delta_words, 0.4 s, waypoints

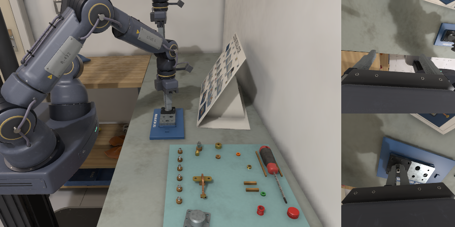R -27 449 901, 0 100 0, 36 0 -93, 8. L -48 249 1178, 0 100 0, -2 0 -100, 110. Base. Camera 1350, -2 47 88, 100 4 0

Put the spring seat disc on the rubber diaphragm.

R down 3 tipaway 0 open 15 L near 1 tipaway 0 B500501500
